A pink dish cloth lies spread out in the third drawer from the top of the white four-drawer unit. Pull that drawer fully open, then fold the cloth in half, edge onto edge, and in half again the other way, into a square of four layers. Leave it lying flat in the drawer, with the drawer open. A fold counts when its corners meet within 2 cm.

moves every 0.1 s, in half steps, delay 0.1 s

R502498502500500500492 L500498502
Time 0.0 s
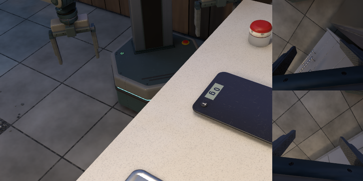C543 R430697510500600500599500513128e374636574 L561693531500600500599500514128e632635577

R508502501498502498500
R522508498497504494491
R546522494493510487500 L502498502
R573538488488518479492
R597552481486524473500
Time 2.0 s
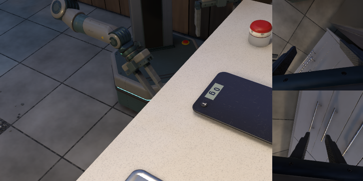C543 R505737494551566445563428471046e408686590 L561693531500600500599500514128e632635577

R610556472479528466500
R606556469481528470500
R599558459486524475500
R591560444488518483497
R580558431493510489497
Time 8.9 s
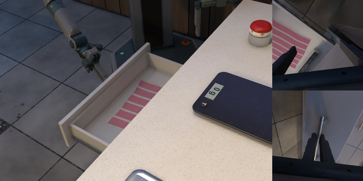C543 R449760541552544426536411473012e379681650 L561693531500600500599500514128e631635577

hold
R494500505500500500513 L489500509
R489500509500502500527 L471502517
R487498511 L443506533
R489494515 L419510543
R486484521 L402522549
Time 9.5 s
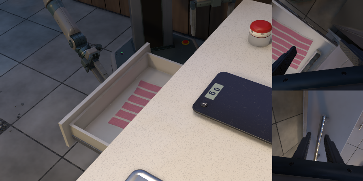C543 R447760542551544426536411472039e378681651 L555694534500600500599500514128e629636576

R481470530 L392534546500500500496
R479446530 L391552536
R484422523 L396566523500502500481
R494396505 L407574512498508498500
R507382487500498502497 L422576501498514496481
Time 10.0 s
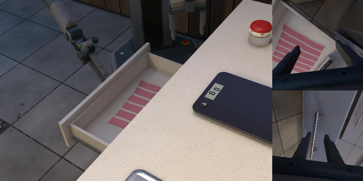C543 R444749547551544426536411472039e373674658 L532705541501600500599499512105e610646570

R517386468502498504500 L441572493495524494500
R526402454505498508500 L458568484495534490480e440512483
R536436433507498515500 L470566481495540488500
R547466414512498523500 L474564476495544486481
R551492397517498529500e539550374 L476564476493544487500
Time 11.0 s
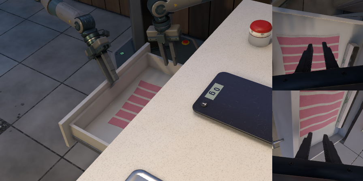C543 R460735512535570438562433459032e385684621 L517733532517598489589480460028e586652565

R556510387521498534500 L485536487495526492500
R556510387521498534500 L491522493496516496497
R554510387521498536500e618486337 L496510496498508498500
R554510387521496536500
R551506391521496534500
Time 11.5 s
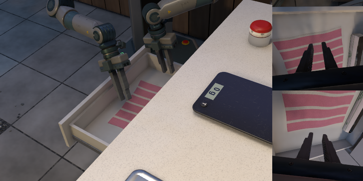C543 R470738490519584449575454452028e403686595 L515739531519597485583476449025e581653564

R547504399519498530497
R539502420514498525497
R529500443510500519500
R515498469
R507498487
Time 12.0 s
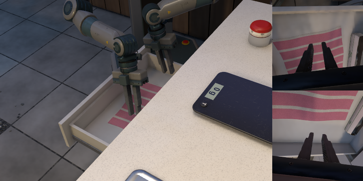C543 R479739472503591459582475449025e426678570 L515739530519597485583476449025e581653564

hold
R502498502
hold
L502498502
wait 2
R502500500 L502496504
hold
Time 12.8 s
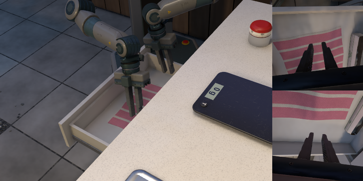C543 R479739471501591460583476449025e429677568 L515739530519597485583476449025e581653564

hold
hold
hold
R500510502502498504500 L502512504502500504500
R500528504507498507500 L502532504507500509500
R503560506513498515500 L503564508512500517500e514528519
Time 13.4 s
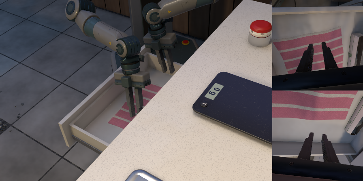C543 R479740471501592460583477449025e430677568 L515739531519597485583476449025e582653564

R503586508518500523500 L503592510516500523500
R503600508518500525500 L501606510518500525500
R501598508518498525500 L501608510518498525500
R499582508512498517500 L501590508514498519500
R501562506507498511500 L501570506
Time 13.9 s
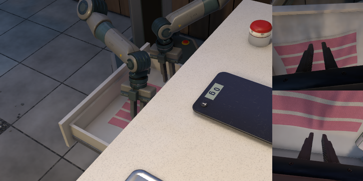C543 R479757472489595471585494448025e444674563 L516757532505600497585494448025e584661570

R501540506503500506500 L500546504503500506500
R500524504 L500528502
L500514500
hold
R500500502
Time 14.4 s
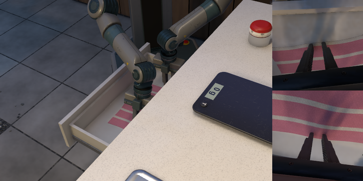C543 R479766472484595474586500448025e454672561 L516767533500600500586500448025e582667574

hold
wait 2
L500500502
R500502502 L500502502
R500504502 L500504502
R500506504
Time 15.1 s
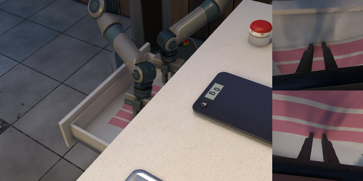C543 R479766472484595474586500448025e454672561 L516767533500600500586500448025e582667574

L500506502
hold
R500506504500500500492 L500506502500500500492
hold
hold
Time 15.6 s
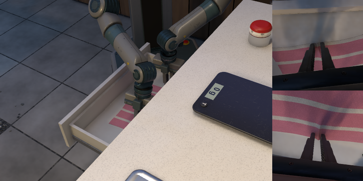C543 R479766472484595473586500449017e455672561 L515767533500600500586500448017e582667574

hold
R498506504502500498494 L500506502500500500494
hold
hold
R498506504500500500500
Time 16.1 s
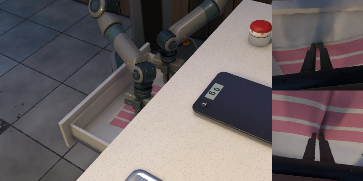C543 R479766472484595474586500449011e455672561 L515767533500600500585500448011e582667574

R498504504500502500496 L502506502500502502496
R498506504500506500500 L502504502500506502500
R498506504500504498495 L502506502500504500495
R498506504500500500500 L502506502498500500500
R498504504500496500500 L502506502498496500500
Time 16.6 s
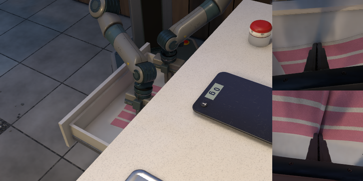C543 R479766472484595474585500447002e455672561 L515767533500600500584501446002e582667574

R498506504
L502506502500498500500
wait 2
R498498504 L502498502
R496488504 L502486502
R499466506500502498500 L506462501498500496500
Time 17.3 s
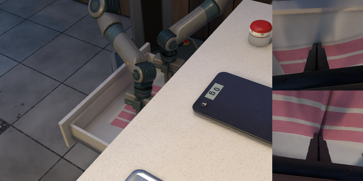C543 R480766472484595474586500449002e454672561 L515767533500600500585500448002e583667574

R501440508495504494500 L510436503497500492500
R507416511491506489500 L518412504493504487500
R507400515488508483500 L529398506488506481500
R512388519484510477500 L537388507486508477500e527442465
R514382521482510474500 L541384506484510473500e521436464
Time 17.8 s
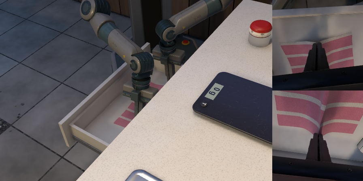C543 R480755473488595470584494446002e444676565 L518755533505600496584493447002e587662571

R516384521481510472500 L543386506483510471500e515436465
R516390519484510473500 L539392507484510473500e507442469
R513412515486508479500 L533414505486508477500e502454476
R509436511491506485500 L524438504490506483500e498466482
R505462506 L516466503
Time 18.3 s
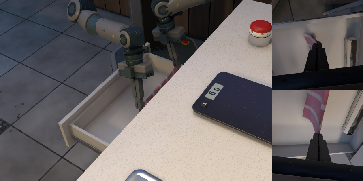C543 R484731478504591459577471443002e428680572 L526731534523596482577471443002e592648564

L508482501
R502494502498500498500
hold
hold
hold
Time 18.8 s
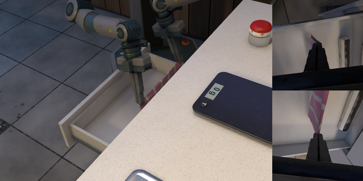C543 R484728478506590457575468443002e427680573 L527728534526595481575468443002e591647563

hold
hold
hold
hold
hold
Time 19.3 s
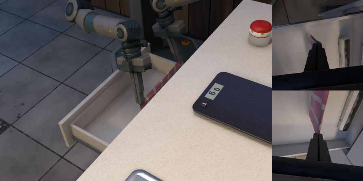C543 R484728478506590457575468443002e427681573 L527728534526595481575468443002e591647563

hold
hold
hold
R493504507500500502500 L493506509
R483512514502500504500 L483514516502500502500
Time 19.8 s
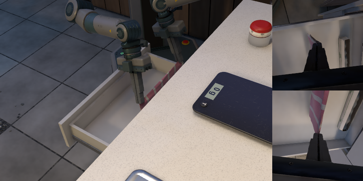C543 R484728478506590457575468443002e427681573 L527728534526595481575468443002e591647563

R468530525505500508500e483502508 L466532529505500508500
R455544534509500509500 L453546538507500511500
R445560541513500511500 L444562545509500515500
R440568545517500513500 L440570547512500517500
R440574547519500512500 L440574549514500517500
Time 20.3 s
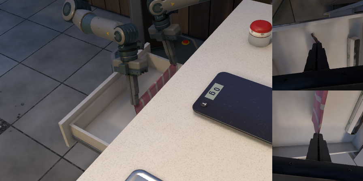C543 R477735483502592461577474442002e423681575 L520735539521597484577474442002e588652565

R438574548521500512500 L440576549514500517500
R438576550521500512500 L438576550514500517500
R438576550521498512500 L440578549512500519500e473550531
R440574547519498510500 L440576549512500519500e473546531
R444568545517498511500 L444572547512500517500
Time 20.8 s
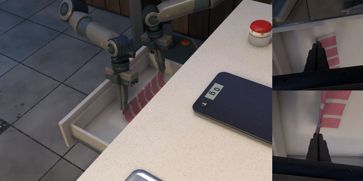C543 R465751492494597475579489439002e420683579 L508751549510599494579488440002e582664571

R449560541515500509500 L451562540509500513500
R459550534511500507500 L459550534507500509500
R472534523 L472534525
R483520514502500502515 L483522516500500504515
R491508507
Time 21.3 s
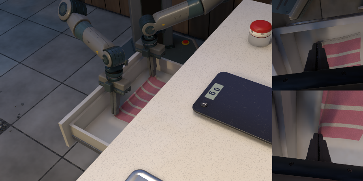C543 R455764500489598485579499439002e418685582 L498764557501600500580499440002e576671576

L496502502
hold
R502496502500500500515 L500496502500500500515
R502482502 L502482502
R504464500 L504466500500502500500
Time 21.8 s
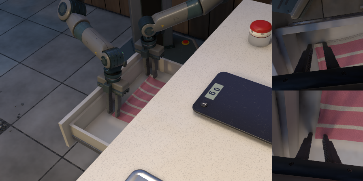C543 R453765501489598485579500439032e417685583 L497765558500600499580500440032e575672577

R506442499500506498500e487488489 L507444493500506500500
R510430501500512496500e487486487 L511432487500512500500
R512436505501522492500 L514436479500524500500
R513448509503532488500 L516448475500534500500
R513462513503540484500 L517460470500540500500
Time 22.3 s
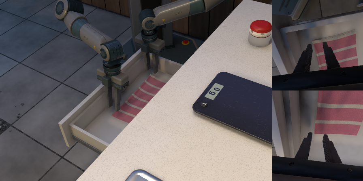C543 R455754501490599486574498433032e415683582 L498754555500600499574499433032e579666572

R514470517502544482500 L517468468500544500500
R514474517502546482500 L519472468500546500500
R514474517502546482500 L519474466500548500500e512456473
R513474515502546482500 L519474466500548500500
R513474515502546482500 L519474464500548502500
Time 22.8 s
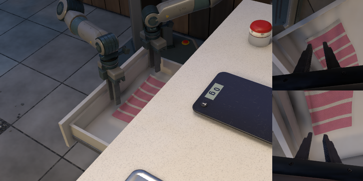C543 R457749504499599489552491415032e415685585 L502748549500600499552500415032e582659568

R514476517502546482500 L517474466500546502500
R513474515502546482500 L519474466500546500500
R513474515502546482500 L517474466500546500500
R513474515502546482500 L517474466500548500503
R515474515502544482500 L517474464500548500500
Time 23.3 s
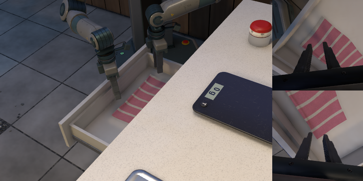C543 R460744506509599490520488403032e417689589 L505743542499600500521500402032e584651564

R518476519502544482503e512518525 L515476463500548502505
R522478526502546482500 L506478455500546502500
R529482536502546482500 L497482448500546502505
R538486545502546482500 L485484441498546500500
R541488551502546482503 L478488436498548500505
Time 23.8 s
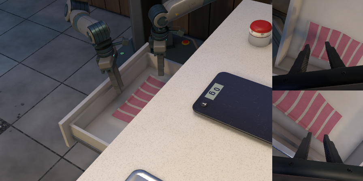C543 R464739511518597487486489402035e420694596 L507739533498600501487501401045e584645561

R545490554502546482500 L474490432498548500500
R545490554502546482500 L474490430500548500500
R545490552502544482500 L474488430498546502500
R542490548502540482500 L474490436498542502500
R534490539503532486500 L480492450498534502500
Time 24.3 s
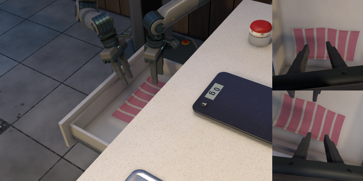C543 R473737522527594480451496413038e431703613 L501737517498600501451501413050e570641558

R525492530503524490500 L487494463498524500503
R514496519502514496500 L494496478498514500500
L497496490
hold
hold
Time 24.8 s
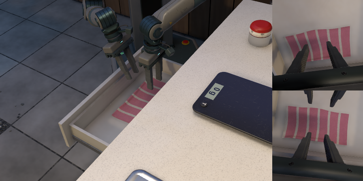C543 R477736527529593478439500421038e435705618 L499736511498600501440500420053e565641558

hold
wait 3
R500514500e492500503 L502514504e490504503
R500534500e493502509 L502534504
R500568502498498498500e494504523 L503570508
R502596502e499506530 L501598510500498500500
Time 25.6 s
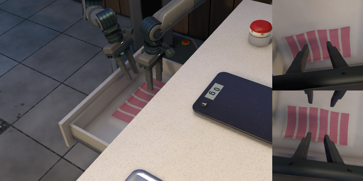C543 R477738527529593478439500421038e434705618 L499738511498600501440500420053e564641558

R502612502498498496500e501506530 L503612510
R500612502e504506526 L505612510
R500592502e504504518 L503596508
R500570502 L503574506
R500544502498500500500 L502550504
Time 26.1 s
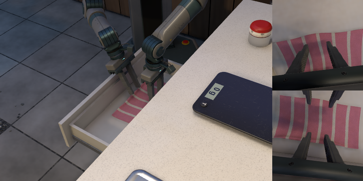C543 R477759527531592478440501420038e434706624 L500760513498600502440500420053e555653565

R500528502 L502530502
R500514502 L502516502
hold
L500500502
hold
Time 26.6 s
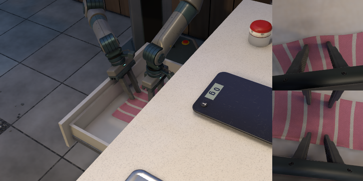C543 R477766527531592477440500420038e435706625 L500767513499600501440500420053e549657568

hold
L500500502500500500497
R502502502 L500502502500500500490
R502504502 L500502502500500500505
L500504504500500500509
R500504502
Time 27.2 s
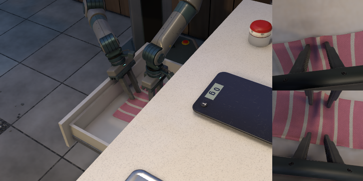C543 R477766527531592477440500420038e435706625 L500767512499600501440500420043e548657568

L502504504
L502502504500500502490
L502504504
R500506502
hold
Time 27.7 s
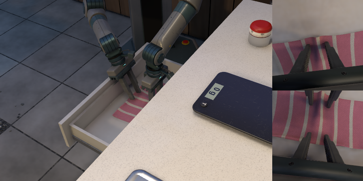C543 R477766527531592477440500420038e435706625 L499767512499600501440500420042e548657568

R500504502 L502504504500500500490
L502504504500500500490
L502504504500500500497
hold
hold
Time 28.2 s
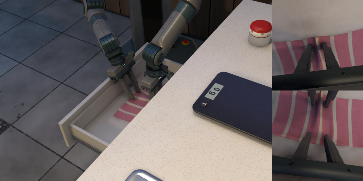C543 R477766527531592477440500420038e435706625 L499767513499600501440500420030e548657568

hold
R500506502500500500490 L502504504500500500490
hold
R500504502
hold
R500504502502500502490 L502504502500498502490
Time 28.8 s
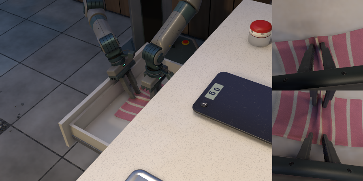C543 R477766527532592476440500420028e435706625 L499767513499600501440500420020e548657568

R500506502502500502490 L502504502500498502490
R500506502500500500496
R500504502500500500500 L502504504500500500500
hold
hold
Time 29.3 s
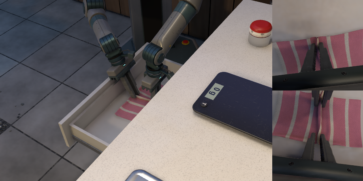C543 R477766527531592476440500420015e435706625 L499767512499600501441500419011e548657568

R500506504502502500493 L502504504500502500497
R500506504502504500500 L502504504500504500500
hold
R500506504500500502500 L502504502502500502500
R500506504500496502500 L502504502502496502500
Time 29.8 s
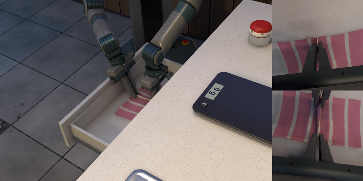C543 R477766527531592476439500421009e435706625 L499767513499600500439500420007e548657568

hold
L502504504500498500500
hold
hold
hold
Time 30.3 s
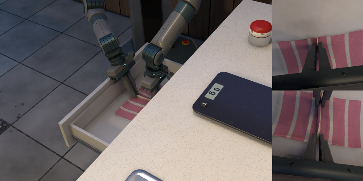C543 R477766527531592476441500420009e435706625 L499767513499600501441500420007e547657569

R500504504 L502502504
R500502504 L502500504
R500500504 L504498504
R500498502 L504496504
L504496502500500500495
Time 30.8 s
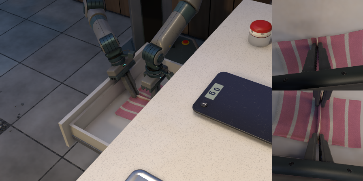C543 R477766527531592477441500420008e435706625 L499767513499600501441500420006e548657568

L502496502
hold
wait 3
R502494502 L502494504
R500488502 L502488502
R500476500 L500474500498500502500
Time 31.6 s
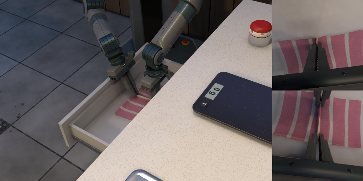C543 R477766527531592477441500420008e435706625 L499767513499600501441500420003e549657568

R496462496 L498460496
R491444489498500502500 L489442487494500505500
R482430479494500505500 L482428475493500507500
R475416468493500507500 L473416464489500509500
R468408461493502507500e480488458 L468406457487500511500
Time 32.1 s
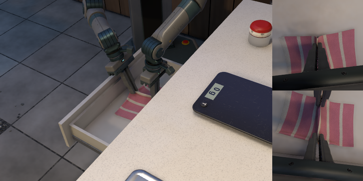C543 R476758525530592476441499420008e434706623 L498758511497600498440497420003e555653565

R468402455491502507500e478484450 L464402453485502513500
R466402457491502507500 L462400451485502513500
R466404457491500507500 L464404453485502511500e510450477
R471412462493500507500 L466412457485502511500e508452479
R475430468495500507500 L473430466489500509500
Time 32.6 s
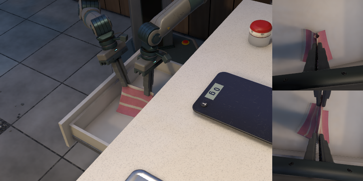C543 R469739516526592470440490421008e430703615 L491739501489599489441484421003e560643559

R484450479496502504500 L482450475493500507500
R491472489 L489470487
hold
hold
L502498502498500500500
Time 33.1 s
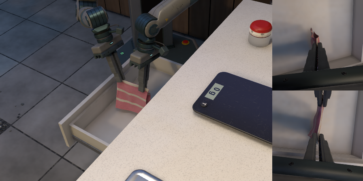C543 R466729512523592467440487421008e428701609 L486729496485598484441478422003e561638557

hold
hold
hold
hold
hold
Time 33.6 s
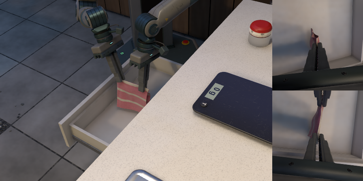C543 R466729512523591467440487421008e428701609 L487729496485597483441477422003e561638557

hold
hold
R500496502
hold
hold
